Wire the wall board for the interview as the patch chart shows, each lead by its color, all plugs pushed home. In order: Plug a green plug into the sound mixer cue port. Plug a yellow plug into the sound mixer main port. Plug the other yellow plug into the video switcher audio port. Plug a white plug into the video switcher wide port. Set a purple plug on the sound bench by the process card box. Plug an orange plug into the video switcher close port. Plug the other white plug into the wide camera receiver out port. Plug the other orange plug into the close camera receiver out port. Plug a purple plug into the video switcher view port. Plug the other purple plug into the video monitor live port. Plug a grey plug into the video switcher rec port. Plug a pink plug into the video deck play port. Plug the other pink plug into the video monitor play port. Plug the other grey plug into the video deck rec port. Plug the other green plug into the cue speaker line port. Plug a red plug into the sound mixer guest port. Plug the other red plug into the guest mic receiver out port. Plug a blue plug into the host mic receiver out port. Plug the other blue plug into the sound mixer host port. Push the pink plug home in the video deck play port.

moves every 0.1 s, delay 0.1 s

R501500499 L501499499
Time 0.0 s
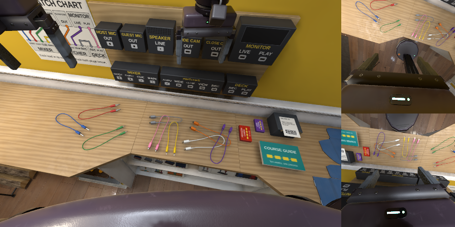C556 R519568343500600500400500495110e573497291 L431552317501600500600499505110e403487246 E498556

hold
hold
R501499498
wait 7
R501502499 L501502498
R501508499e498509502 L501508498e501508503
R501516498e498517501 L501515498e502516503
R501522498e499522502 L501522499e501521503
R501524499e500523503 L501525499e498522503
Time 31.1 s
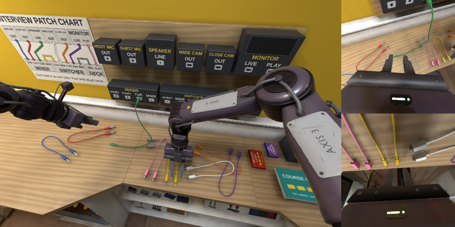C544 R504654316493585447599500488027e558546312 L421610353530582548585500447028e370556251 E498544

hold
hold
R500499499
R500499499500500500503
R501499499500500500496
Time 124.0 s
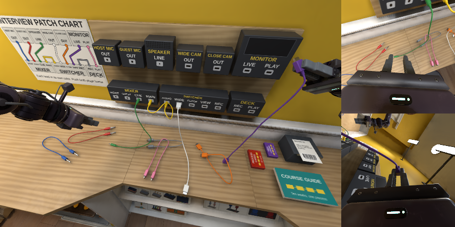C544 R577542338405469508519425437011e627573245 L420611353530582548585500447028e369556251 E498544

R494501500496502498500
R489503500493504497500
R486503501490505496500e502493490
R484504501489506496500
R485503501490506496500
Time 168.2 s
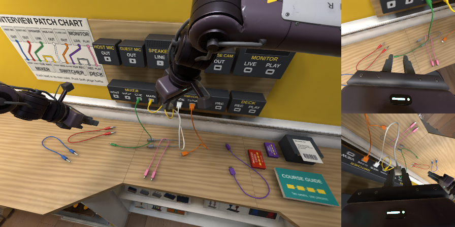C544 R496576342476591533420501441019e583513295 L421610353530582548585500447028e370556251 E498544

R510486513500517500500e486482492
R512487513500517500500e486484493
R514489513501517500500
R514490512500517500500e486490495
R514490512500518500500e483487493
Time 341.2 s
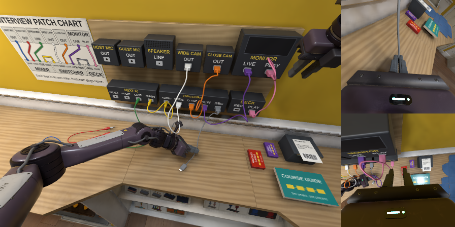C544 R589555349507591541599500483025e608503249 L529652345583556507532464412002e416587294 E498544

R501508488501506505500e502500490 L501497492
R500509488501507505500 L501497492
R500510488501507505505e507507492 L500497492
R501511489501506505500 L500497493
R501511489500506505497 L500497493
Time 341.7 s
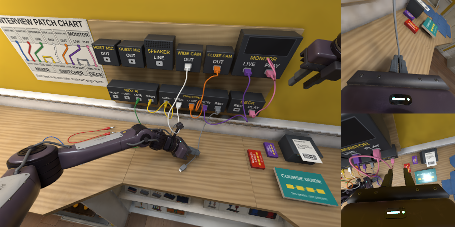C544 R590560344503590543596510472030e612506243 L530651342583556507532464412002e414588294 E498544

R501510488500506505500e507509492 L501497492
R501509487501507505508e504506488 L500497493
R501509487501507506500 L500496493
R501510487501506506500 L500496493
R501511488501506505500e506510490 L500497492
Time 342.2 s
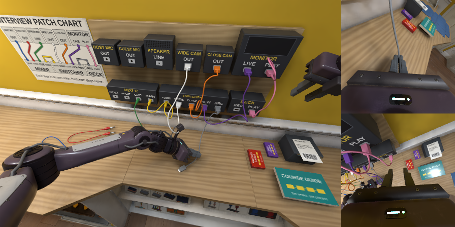C544 R591566338499590544590520461027e617513237 L530649339583556507532464412002e413588293 E498544

R501511488500507505500e502503489 L500497492
R499511488499507506500 L500496493
R497513489498507506500 L500494492
R497515489497507507500 L500493492
R496517489496507508500 L499491492500499500500
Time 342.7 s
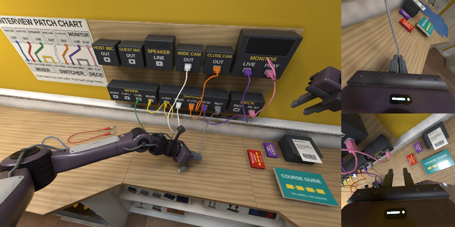C544 R592573332495590543581529450028e621519232 L531648335583556507532464412002e411588292 E498544

R495518489496507508500 L499491492
R495518488495507507504 L498492492500499500500
R494518488495507508500 L498491492500499500500
R494518489495508508500 L498491492500499500500
R495518489496508508500 L499492492500499500500
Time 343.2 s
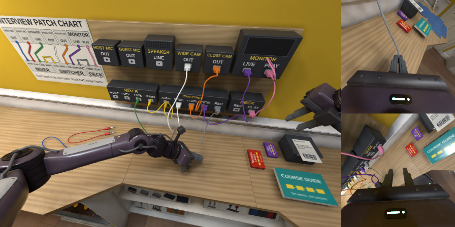C544 R589584327486592537568536437028e624527231 L531643331582556509534464413002e408588291 E498544

R495518488496507508500 L499492492500499500500
R494516489495507508497 L499492492500499500500
R495516489495507508500 L499491492500499499500
R495517489496507508500 L499491492500499499500e496496500
R494517489496508508500 L499491491500499500500
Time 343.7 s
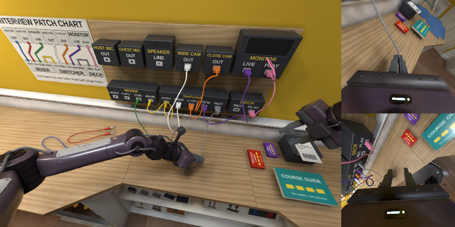C544 R587594322477592531553539424029e625531228 L530639328582556510535464414002e405587289 E498544

R494517489495508508500 L500491491500499500500
R494517490495507508500 L500491493500499500500
R493517492495507507500 L499492494500499500500
R491516493495507507504 L498492495
R488516494495507507500 L498493496
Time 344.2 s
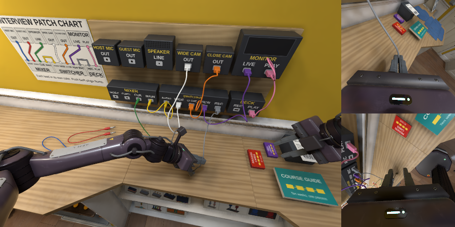C544 R584604317467590527535538414029e624531225 L531635324582556512537464414002e403585289 E498544

R485516495495508507500 L499492496
R484516495495508507500 L499492497
R485516494495507507497 L499493497
R485515494495507506500 L499493497
R484515495495507506500 L499493497
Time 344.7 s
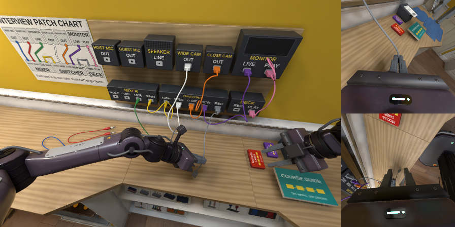C544 R577613314458588523517532407033e626534226 L530631322582556512537464414002e402584289 E498544

R483516495495507507507 L498493497
R484516494494508507500 L498493498
R485515494494508507500 L498493497
R485516495495507507500 L498493497
R485516495495507507500 L498493497
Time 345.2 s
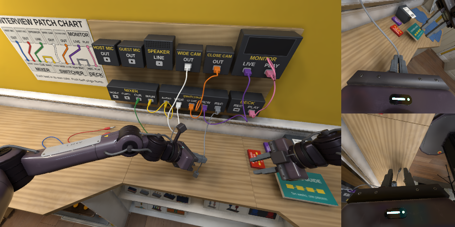C544 R568623312450584520500523403030e627537230 L530627321582556512537464414002e401583289 E498544

R484516495495508507500 L499493497
R485516495495508506500 L499493497
R485515495495507506500 L499493497
R483514496495506506500 L499493497
R482513497496506505500 L499493498
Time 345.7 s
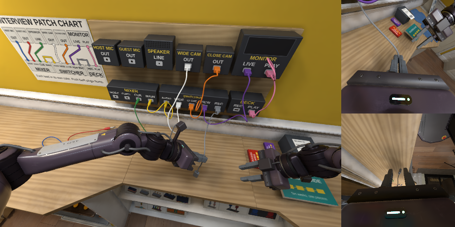C544 R560632310442579519483512402030e628541234 L530624320582556512537464414002e401582289 E498544

R481511498498505504500 L498493499
R480508499499504503500 L498493498
R480508499498504503500 L498493498
R481509499498504503500 L498494499
R482510499499504503500 L498494500
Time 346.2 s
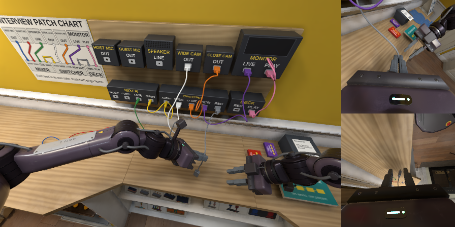C544 R550638309438576520474504404030e629547239 L529621320582556512537464414002e400581289 E498544

R482510499499504503500 L498494500
R485507499499503502500 L499494499
R489504499499502501500 L499496499
R494501499
hold
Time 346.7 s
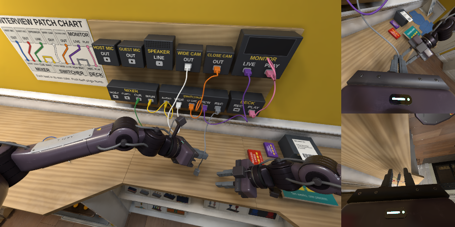C544 R542643309436573523467501405030e629553244 L529618320582556512537464414002e400580290 E498544

R499499499
hold
hold
R496499500499502501500
R492499501497503503500
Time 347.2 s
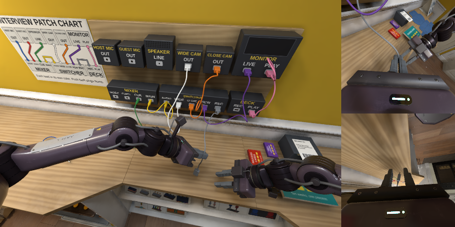C544 R541643309436573523467501405030e629554244 L529618320582556512537464414002e400580290 E498544

R487500502495505505500
R484499504493507506500
R482499504493507506500
R482498505494507505500
R482498505494506504500
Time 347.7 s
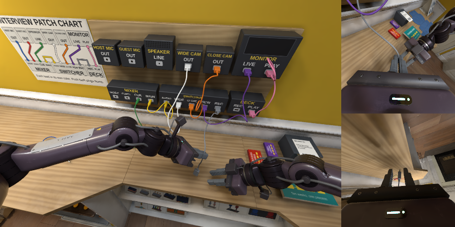C544 R535643311432570522458488410030e629559247 L529618320582556512537464414002e400580290 E498544

R482499506496504503500
R483499507498502502500
R484498507499501501500
R487498505
R491499503
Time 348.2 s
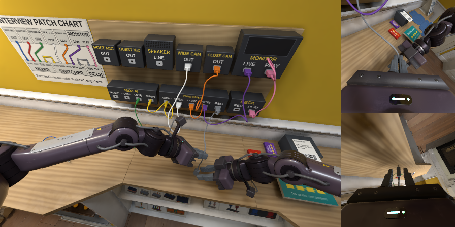C544 R525643315429567522453479414030e627566253 L529618320582556512537464414002e400580290 E498544

R496499502
hold
R499499499
hold
R499499498500500500470
hold
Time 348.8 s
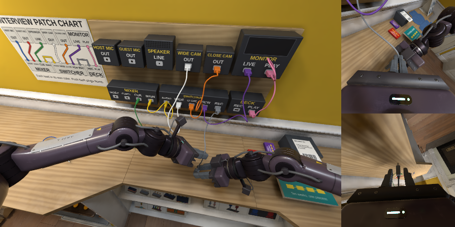C544 R523642316430567522453479414030e626568255 L529618320582556512537464414002e400580290 E498544

hold
hold
hold
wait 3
L499499499500499500514
L499499499500499500511
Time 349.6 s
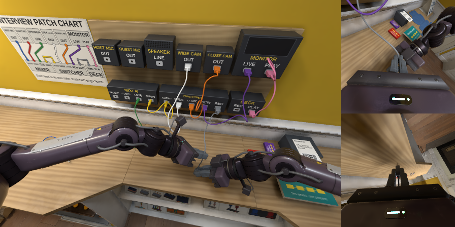C544 R523642316430567522453479414011e626568255 L529618320582556512537464414002e400580290 E498544

hold
hold
hold
hold
hold
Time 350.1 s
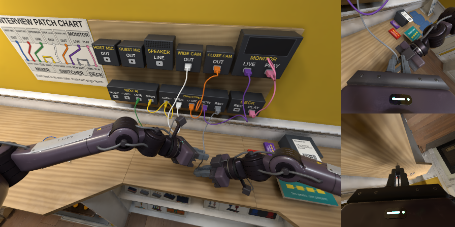C544 R523642316430567522453479414011e626568255 L529618320582556513538464415013e400580289 E498544

hold
R500500499 L497498499500501500500e498495501
R501500499 L495497499500501500505
R503500499 L492495498
R504499499 L491494497501500500503
R504499499 L491493497
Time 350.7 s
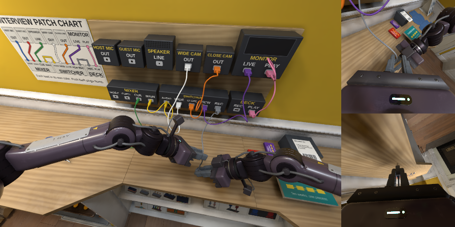C544 R525643316430567522453479414011e626568254 L527617320582556512537464414018e398578289 E498544

R504499499 L490493498
R507499500502500500500 L488495497502503500500
R512499500503500499500 L486497497506505501500
R516499499504500499500 L485499497509506502504
R519498498505499498500 L484500496511508503500
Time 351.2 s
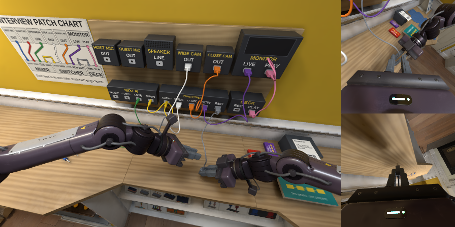C544 R529642316430567524453482414011e627565252 L521614319582556512533470411016e393576286 E498544

R520498498505499498500 L483501496512509504500
R519498500505499498500 L483501497513509504500
R519498500505499498500 L483502497512509504500
R519498500506500498500 L482503497512509503500
R520497500506500498500 L483502496513509503500
